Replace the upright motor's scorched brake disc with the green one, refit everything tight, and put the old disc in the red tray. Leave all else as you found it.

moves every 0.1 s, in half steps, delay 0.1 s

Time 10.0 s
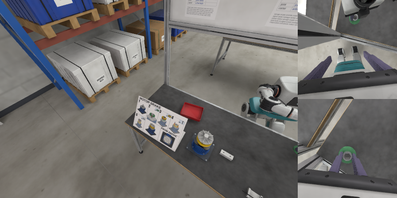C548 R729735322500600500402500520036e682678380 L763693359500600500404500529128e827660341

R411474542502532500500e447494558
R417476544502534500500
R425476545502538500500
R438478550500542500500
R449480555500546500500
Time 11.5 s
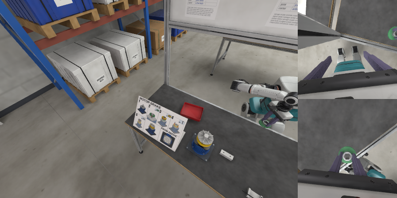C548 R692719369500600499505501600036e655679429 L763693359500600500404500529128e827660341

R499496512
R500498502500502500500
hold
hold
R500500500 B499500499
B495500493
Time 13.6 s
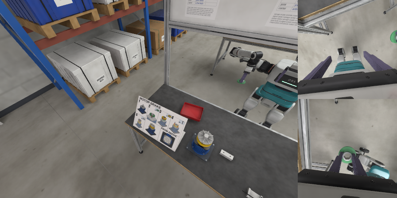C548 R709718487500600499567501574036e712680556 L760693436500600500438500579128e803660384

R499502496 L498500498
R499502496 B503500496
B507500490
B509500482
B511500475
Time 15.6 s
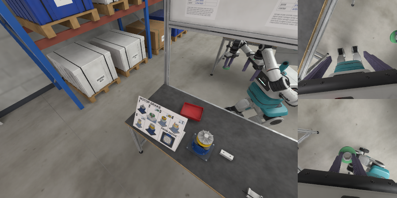C548 R697718549500600500600500508036e747680598 L699693477500600500509500600128e695660411

B539497417
B539497418
B538497419
B537498421
B536498424
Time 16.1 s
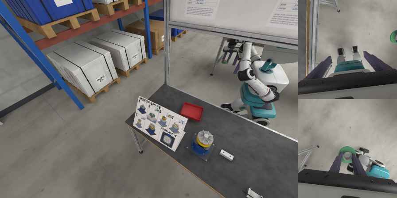C548 R705718572500600500598500479036e764680604 L686693503500600500537500593128e666660437

B535498427
B534498430
B532498434
B529498438
B526498443
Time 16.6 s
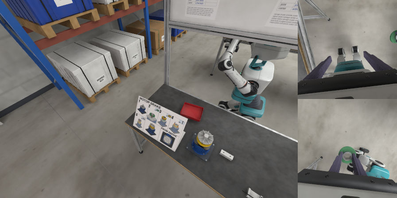C548 R719718593500600500588500452036e787680606 L681693532500600500562500578128e641660478

L500500498 B524499449
B522499454
B519499460
B516500466
B513500472
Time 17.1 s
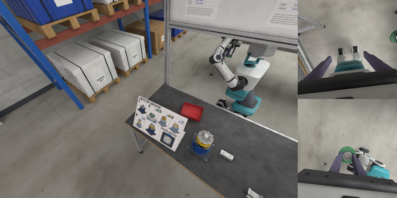C548 R730718603500600500578500438036e799680604 L682693549500600500575500566128e633660503

R498498500 B510500479
B507500486
R498500500500498500500 B504500493
B503500498
B506500500
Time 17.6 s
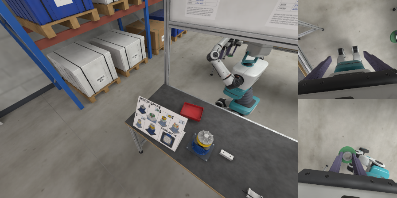C548 R733718605500600500576500435036e802679603 L683693553500600500578500563128e632660510

L498500500 B512500500
B518500500
B525500500
B531500500
B537500500
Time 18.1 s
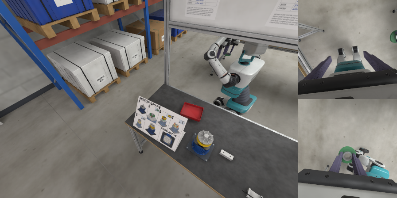C548 R727718612500600500576500435036e797679609 L677693560500600500578500563128e627660516

B542500500
B546500500
B551500500
B556500500
B559500500
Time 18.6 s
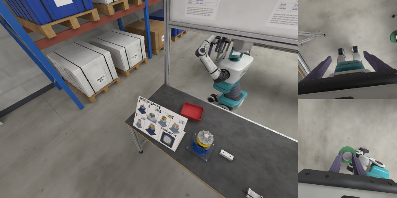C548 R709718635500600500576500435036e778679633 L659693583500600500578500563128e608660539

B562500500
B565500500
B568500500
B570500500
B571500500
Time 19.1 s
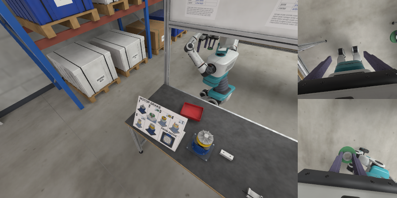C548 R686718663500600500576500435036e755679661 L636693611500600500578500563128e585660568

B572500500
B572500500
B571500500
B570500500
B569500500
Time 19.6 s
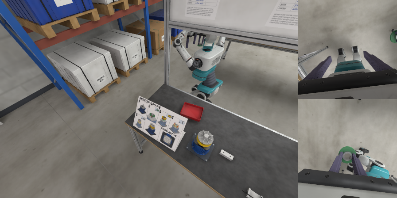C548 R661718694500600500576500435036e730679692 L611693642500600500578500563128e560660599

B567500500
B564500500
B560500500
B557500500
B553500500
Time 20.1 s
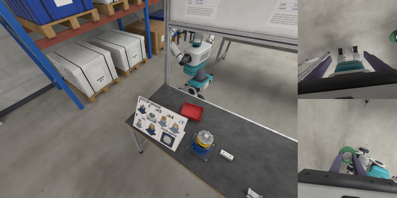C548 R639718721500600500576500435036e708679719 L589693669500600500578500563128e538660626

B549500500
B544500500
B538500500
B533500500
B527500500
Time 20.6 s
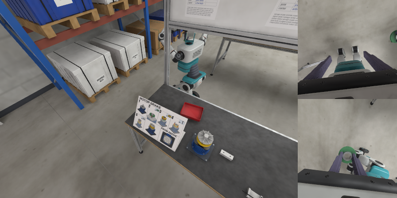C548 R624718740500600500576500435036e694679737 L574693688500600500578500563128e523660644

B521500500
B515500500
B509500500
hold
B503500504
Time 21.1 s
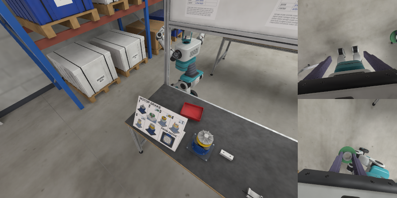C548 R619718745500600500576500435036e689679743 L569693693500600500578500563128e518660650

B508500510
B514500516
B520500522
B525500528
B529501534
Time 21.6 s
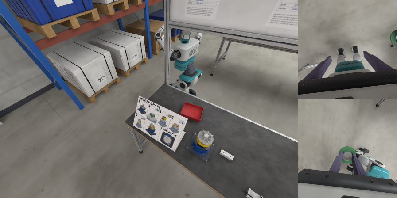C548 R606718752500600500580500440036e676679754 L560693696500600500573500568128e512660649

R498500502 B533501539
B538502545
R498500500 B542502550
B546502555
B550502559
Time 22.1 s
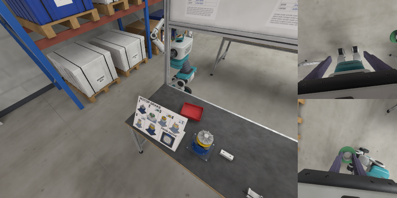C548 R570718764500600500590500455036e637679779 L534693701500600500560500580128e495660646

B554503563
B557504567
L498500498 B560504571
R498498500 B562504574
B564505576
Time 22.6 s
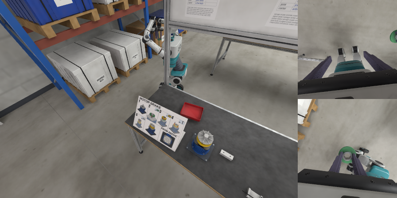C548 R520718770500600500597500478036e589679798 L500693700500600500539500592128e477660639

B566505579
B568505581
B569505582
R500500498 B570505583
B571506583
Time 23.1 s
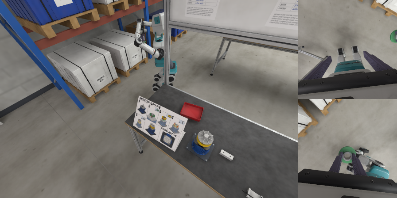C548 R448718757500600500599500512036e496679806 L452693685500600500506500600128e450660618

B571506583
B570505583
B569505583
B568505581
B567505579
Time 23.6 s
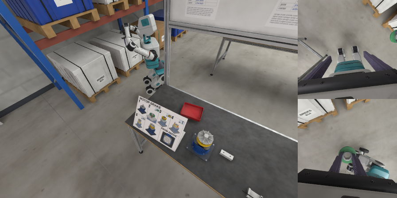C548 R388718723500600500591500542036e418679786 L415693657500600500474500597128e434660592

B565505577
R500498500500500502500 B563505575
B560504572
B557503568
R502500500 B554503564
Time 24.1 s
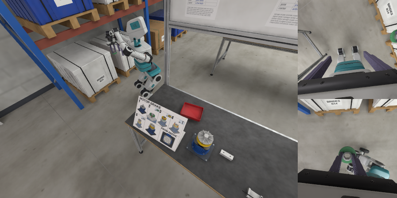C548 R346718679500600500575500566036e358679748 L391693623500600500448500586128e427660566

B551503560
B547502556
B543502551
B539502546
B535501541
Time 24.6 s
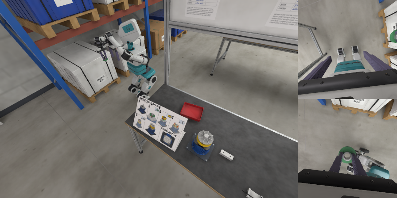C548 R324718640500600500560500580036e321679709 L380693594500600500432500573128e427660546

B530501536
B525501530
R502498502 B519500523
B514500517
R499500504 L499500504 B510500512
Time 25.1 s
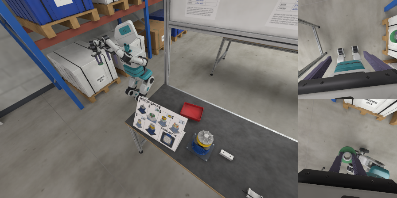C548 R316718619500600500551500586036e306679688 L377693579500600500424500565128e428660537

hold
hold
hold
hold
hold
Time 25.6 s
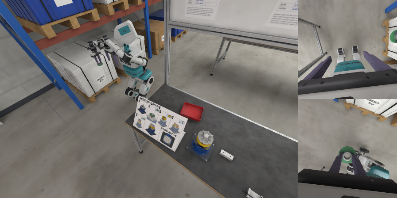C548 R316718617500600499550501587036e305680686 L376693578500600500424500564128e428660536

R500498500 L500498500
R500492500e500492500 L500492500e500492500
R500480500e500480500 L500482500e500482500
R500470500e500470500 L500470500e500470500
R500460500e500462500 L500460500e500462500
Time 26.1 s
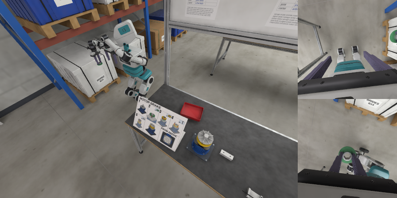C548 R316714617500600499550501587036e305676686 L376689578500600500424500564128e428656536

R500452500e500456498 L500452500e500456502
R500450500e500454498 L500450500e499454504
R500452500e500456498 L500452500e500456502
R502456500e500458500 L500458500e500458500
R502460500e500458500 L500460500e500458500
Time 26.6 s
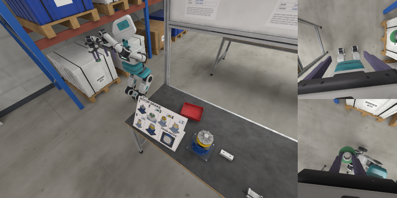C548 R316701617500600499550501587036e305663685 L376676578500600500424500565128e428644537

R500460500e500458500 L500460500e500458500
R500458500e500458500 L500458500e500458500
R500458500e500458500 L500458500e500458500
R500458500e500460500 L500460500e500460500
R500462500e500462500 L500464500e500462498
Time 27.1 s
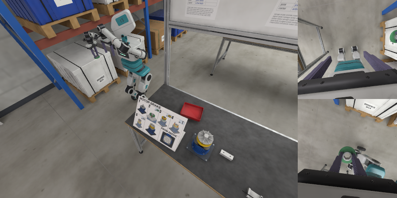C548 R316689617500600499550501587036e305652685 L376664578500600500424500564128e428632537

R500462500e500460500 L500462500e500460500
R500462500e500460502 L500462500e500460500
R500458500e500460500 L502460500e500460500
R500460500e500460500 L500460500e500460500
R500460500e500460500 L500460500e500460500
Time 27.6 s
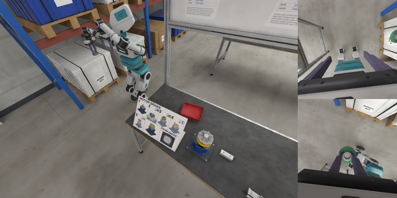C548 R316678617500600499550501587036e305641685 L376654578500600500424500564128e428621537

R500464500e500462502 L500464500e500462498
R500474500e499466504 L500474500e499468494
R500488500 L500488500e499482496
L500496500
hold
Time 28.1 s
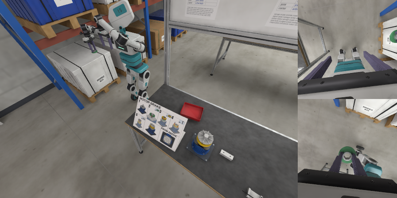C548 R316673617500600500550501587036e305634686 L376648578500600500424500564128e428615536

hold
hold
hold
R500498500 B501500500
B506500500
B513500500
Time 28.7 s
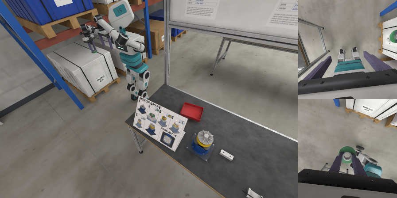C548 R315673617499600499550501587036e304634685 L376648577500600500424500564128e428615535

B521500500
B528500500
B534500500
B540500500
B546500500
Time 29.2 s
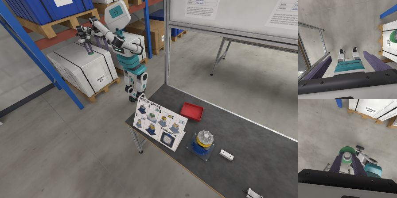C548 R305673604499600499550501587036e294634673 L365648565500600500424500564128e417615523

B551500501
B556500501
B560500500
B563500500
B566500500
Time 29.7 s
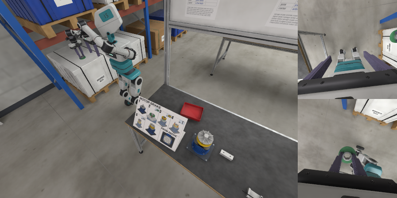C548 R284673579500600499550501587036e273634648 L345648540500600500423500564128e397615499

B568500500
B570500501
B571500501
B571500500
B570500500
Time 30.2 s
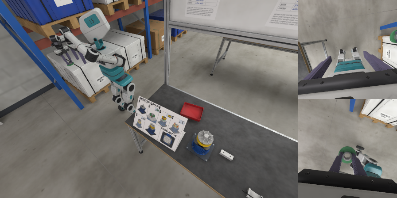C548 R259673549500600500550501587036e248634618 L320648510500600500423500564128e372615469

B569500501
B567500501
B564500500
B560500500
B556500500
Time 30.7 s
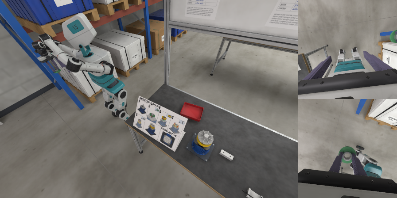C548 R236673521500600500549500587036e225634590 L296648482500600500423500564128e349615441

B552500500
B547500500
B541500501
B535500501
B529500500
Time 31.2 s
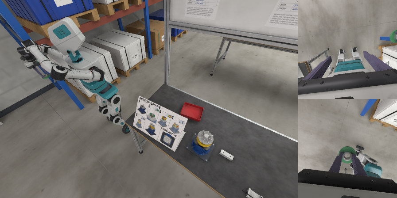C548 R220673502500600500549500587036e209634571 L281648463500600500423500564128e333615422

B523500500
B516500500
B508500500
B503500501
B504500504
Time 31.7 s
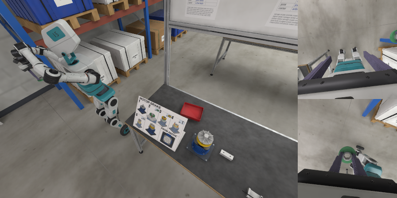C548 R215673496500600500549501587036e204634565 L276648457500600500423500564128e328615416

B509500509
B515500515
B521501520
B526501525
B530501529
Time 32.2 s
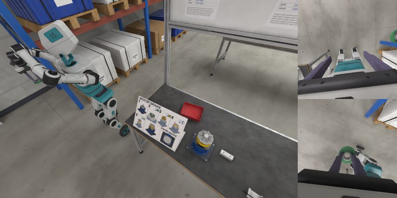C548 R212673485500600499545501589036e198634555 L274648449500600500420500560128e329615411

B535501534
B539501539
B544501543
R501500496 B548502547
B552503551
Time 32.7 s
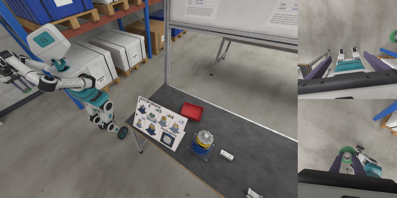C548 R205673451500600499531501595036e182634520 L272648425500600500412500547128e331615396

B555503555
L502500498 B558503558
B561503561
B564504563
B566504565
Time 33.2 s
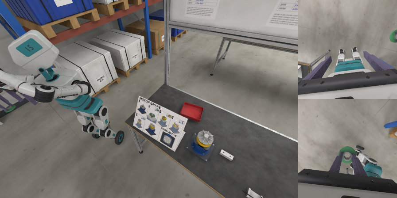C548 R205673392500600499507501600036e165634449 L276648384500600500403500524128e342615369

B568504568
B570505570
B572505571
B572505571
L502500498 B573505572
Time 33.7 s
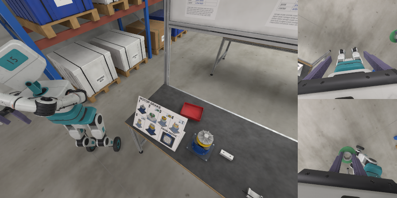C548 R219673337500600500483500598036e165634390 L290648346500600500400500500128e355615349

B573505572
B572504572
B572504571
B571505570
B570505569
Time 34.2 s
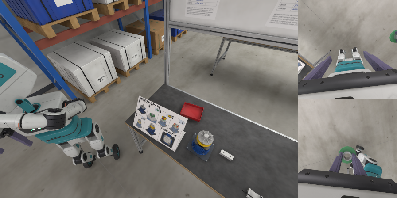C548 R254673274500600500454500589036e190634302 L319648304500600500404500470128e383615326

B568504568
B566504565
L500500502 B563504563
B560503560
B557503557
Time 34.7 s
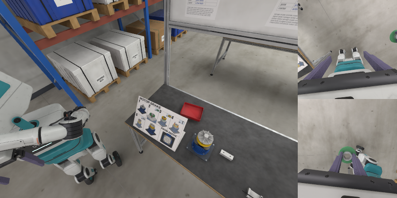C548 R296673233500600500433500575036e228634244 L352648278500600500415500448128e409615315

B554503554
B551502550
L500500502 B547502546
B542502542
B538501538
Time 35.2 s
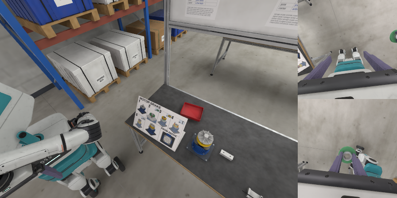C548 R334673210500600500420500561036e265634208 L381648265500600500426500433128e429615311

B533500533
B529500528
B524501523
R498498502 B519501519
B513500514
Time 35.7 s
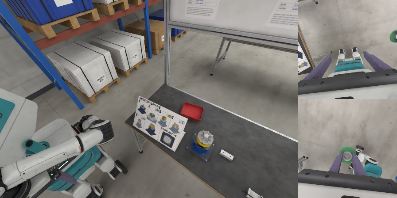C548 R357673200500600500415500552036e287634191 L397648260500600500434500425128e441615311

R496498501 L496500499 B508500508
B504500503
B505500500
B512500500
L502500498 B522500500
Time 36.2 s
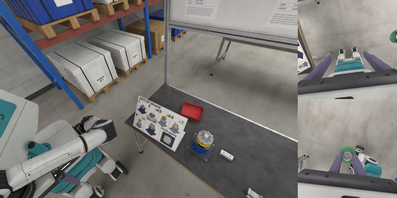C548 R361672198501600499414501551036e292634187 L400648258500600500435500424128e444615309

B532500500
B540500500
B547500500
B552500500
B558500501
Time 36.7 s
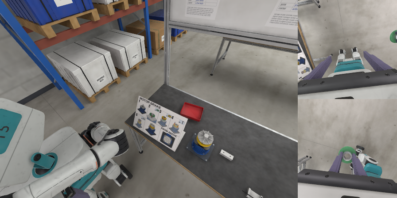C548 R378673183501600499414501551036e309634172 L418648243500600500435500424128e461615294

B562500501
B565500500
B567500500
R500500500 B568500500
B567500500
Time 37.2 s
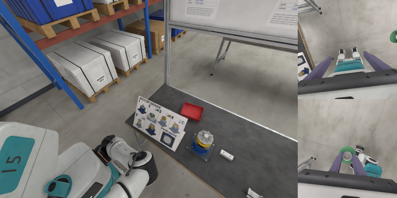C548 R406673159501600500414501551036e337634149 L446648219500600500435500424128e488615271

B565500500
B563500500
B559500501
B553500501
B546500500
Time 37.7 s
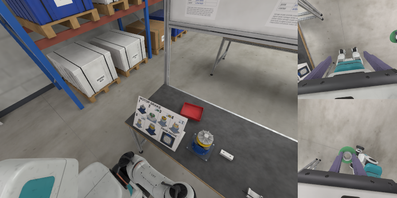C548 R432673137500600500414500551036e363634126 L472648197500600500435500424128e514615249

B539500500
B532500500
B524500500
B514500500
B505500500
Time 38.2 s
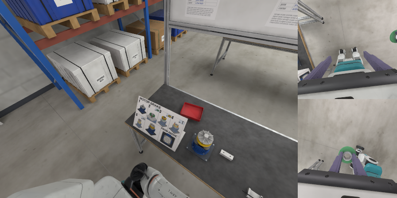C548 R444673126500600500414500551036e375634116 L484648186500600500435500424128e526615238

B502500503
B504500510
B508500518
B512500524
L502500500 B515500531
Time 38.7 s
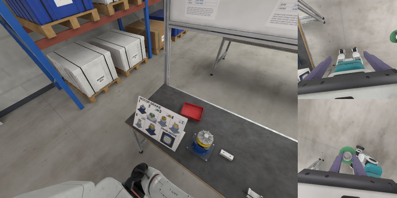C548 R450673126501600500412501547036e380634113 L487648187500600500438500422128e527615240

R502500500 B517501537
L502500502 B520501544
B523501550
B525501555
B527502560
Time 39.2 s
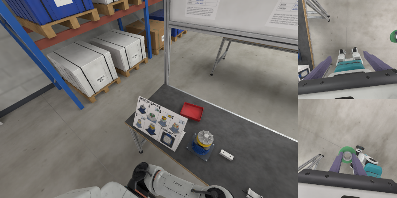C548 R477673124501600500405501532036e408634102 L504648191500600500452500413128e534615249

B529502565
B531502569
R502500500 B532502572
R502500500 B534502576
B535502578
